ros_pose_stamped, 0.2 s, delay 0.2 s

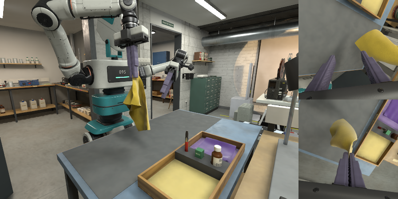R 457 -168 345, 15 -6 -99, 94 32 12, 2. L 421 60 239, 0 -61 -79, 48 -70 54, 64. Base. Camera 892 -532 364, -68 70 -20, 72 70 -1
right_pose: {position: {x: 0.4566, y: -0.1676, z: 0.3454}, orientation: {x: 0.584, y: 0.808, z: 0.018, w: 0.077}}
right_gripper: {position: 0.0023}
left_pose: {position: {x: 0.4210, y: 0.0601, z: 0.2387}, orientation: {x: 0.917, y: 0.233, z: -0.080, w: 0.313}}
left_gripper: {position: 0.0639}
base: {forward: 0.0000, left: 0.0000, turn_left: 0.000}

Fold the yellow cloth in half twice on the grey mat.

right_pose: {position: {x: 0.4563, y: -0.1692, z: 0.3490}, orientation: {x: 0.557, y: 0.819, z: -0.023, w: 0.134}}
right_gripper: {position: 0.0036}
left_pose: {position: {x: 0.4277, y: 0.0680, z: 0.2139}, orientation: {x: 0.870, y: 0.296, z: -0.162, w: 0.359}}
base: {forward: -0.0001, left: 0.0000, turn_left: 0.000}
